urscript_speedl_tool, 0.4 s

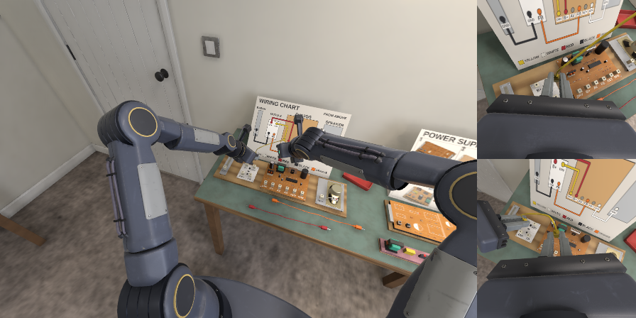R 181 513 533, -5 76 65, 99 -6 14, 11. L 71 601 598, 56 70 44, 64 -2 -77, 11. Base. Camera 735, 0 72 69, 100 0 0

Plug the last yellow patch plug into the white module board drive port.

speedl(in_tool([-0.095, 0.049, 0.147, -0.29, 0.13, 0.48]), a=5) # right
rq_move(254) # right
speedl(in_tool([-0.042, -0.044, 0.082, 0.24, -0.02, -0.19]), a=5) # left
rq_move(254) # left
set_base([0.000, 0.000, 0.000])
